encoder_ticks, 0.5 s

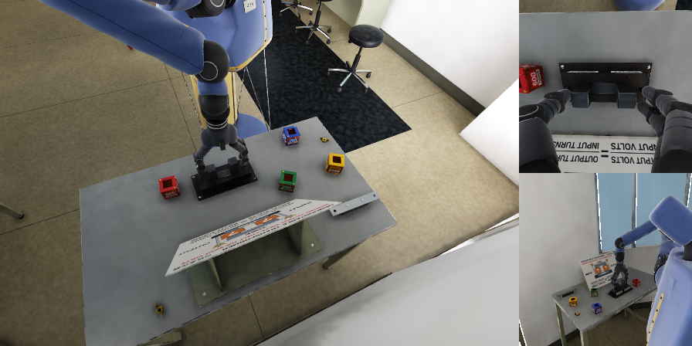R joints 17 117 -34 132 -63 8 73, 393 -632 100, 1 -4 -100, 65 76 -3, 118, tips 0 -70 177, 15 72 178, -15 69 178. Torso joints 605. Base. Camera 727 -991 783, -25 48 -84, 86 50 3
2247,3384,1664,3554,1328,2135,2876,118,0,-70,177,15,72,178,-15,69,178,605,0,0,2048

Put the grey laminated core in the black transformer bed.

2270,3428,1703,3550,1304,2211,2869,121,0,-74,176,15,71,178,-15,69,178,605,0,0,2048
